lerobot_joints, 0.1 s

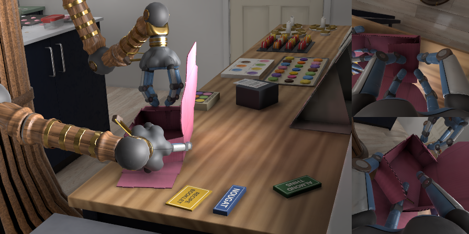R joints 44 33 -57 61 97 -96 -11, 634 -131 840, -23 91 -33, 97 25 0, 171, tips 0 -99 179, 32 6 190, 0 92 182, -20 1 187. L joints 39 15 -60 119 25 -112 2, 568 69 902, 13 -24 -96, -84 48 -23, 47, tips 0 38 176, 29 0 174, 0 -29 174, -29 0 173. Torso joints 417. Base. Camera 1238 -1339 1411, -38 86 -34, 92 39 -5
{"right_j1.pos": 44.0, "right_j2.pos": 33.1, "right_j3.pos": -57.3, "right_j4.pos": 61.2, "right_j5.pos": 96.9, "right_j6.pos": -96.5, "right_j7.pos": -11.4, "right_grip.pos": 88, "right_thumb_x.pos": 0.0, "right_thumb_y.pos": -99.0, "right_thumb_z.pos": 179.3, "right_index_x.pos": 31.7, "right_index_y.pos": 5.7, "right_index_z.pos": 190.0, "right_middle_x.pos": 0.0, "right_middle_y.pos": 91.6, "right_middle_z.pos": 181.5, "right_ring_x.pos": -20.0, "right_ring_y.pos": 1.0, "right_ring_z.pos": 186.7, "left_j1.pos": 39.4, "left_j2.pos": 15.2, "left_j3.pos": -59.7, "left_j4.pos": 118.6, "left_j5.pos": 25.3, "left_j6.pos": -111.7, "left_j7.pos": 2.5, "left_grip.pos": 24, "left_thumb_x.pos": 0.0, "left_thumb_y.pos": 38.2, "left_thumb_z.pos": 176.0, "left_index_x.pos": 28.9, "left_index_y.pos": -0.1, "left_index_z.pos": 173.7, "left_middle_x.pos": 0.3, "left_middle_y.pos": -28.8, "left_middle_z.pos": 173.8, "left_ring_x.pos": -28.6, "left_ring_y.pos": 0.0, "left_ring_z.pos": 173.4, "t1.pos": 416.9, "forward.pos": 0.0, "left.pos": 0.0, "turn_left.pos": 0.0}

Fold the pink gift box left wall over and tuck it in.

{"right_j1.pos": 42.6, "right_j2.pos": 33.3, "right_j3.pos": -56.7, "right_j4.pos": 58.0, "right_j5.pos": 98.7, "right_j6.pos": -97.1, "right_j7.pos": -13.4, "right_grip.pos": 80, "right_thumb_x.pos": 0.0, "right_thumb_y.pos": -98.7, "right_thumb_z.pos": 179.4, "right_index_x.pos": 31.6, "right_index_y.pos": 5.8, "right_index_z.pos": 189.9, "right_middle_x.pos": 0.0, "right_middle_y.pos": 85.2, "right_middle_z.pos": 182.5, "right_ring_x.pos": -34.4, "right_ring_y.pos": 2.2, "right_ring_z.pos": 190.5, "left_j1.pos": 38.7, "left_j2.pos": 15.7, "left_j3.pos": -60.0, "left_j4.pos": 117.5, "left_j5.pos": 24.6, "left_j6.pos": -111.5, "left_j7.pos": 2.9, "left_grip.pos": 36, "left_thumb_x.pos": 0.0, "left_thumb_y.pos": 46.2, "left_thumb_z.pos": 179.0, "left_index_x.pos": 45.1, "left_index_y.pos": -0.2, "left_index_z.pos": 178.6, "left_middle_x.pos": 0.3, "left_middle_y.pos": -45.0, "left_middle_z.pos": 178.6, "left_ring_x.pos": -44.9, "left_ring_y.pos": 0.0, "left_ring_z.pos": 179.2, "t1.pos": 416.1, "forward.pos": 0.0, "left.pos": 0.0, "turn_left.pos": 0.0}
